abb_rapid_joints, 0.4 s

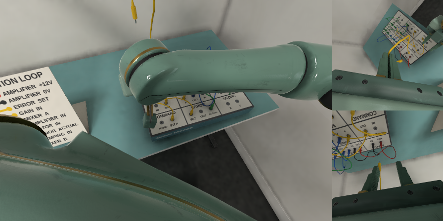R joints 95 -10 -91 108 79 -97 108, 352 197 286, 45 42 -79, -68 73 0, 40. L joints 3 123 33 112 157 -72 127, 438 252 552, 44 -43 -78, -81 19 -56, 3. Torso joints 318. Base. Head 26 60. Camera 131 26 607, 45 22 -87, 43 -90 0
T_ROB_R: MoveAbsJ [94.9,-10.5,-91.5,107.6,79.3,-97.0,107.9], vmax, fine, tool0;
T_ROB_R: g_MoveTo 39.6;
T_ROB_L: MoveAbsJ [2.9,123.0,33.5,111.6,156.6,-72.2,126.7], vmax, fine, tool0;
T_ROB_L: g_MoveTo 2.7;
Set_torso [318.2];
Set_base [0.0,0.0,0.0];
Set_head [25.6,60.3];

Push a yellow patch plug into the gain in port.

T_ROB_R: MoveAbsJ [95.0,-10.4,-91.5,108.0,79.4,-97.2,108.2], vmax, fine, tool0;
T_ROB_L: MoveAbsJ [3.1,123.1,33.6,111.7,156.7,-72.2,126.9], vmax, fine, tool0;
T_ROB_L: g_MoveTo 0.0;
Set_base [-5.9,-5.4,0.0];
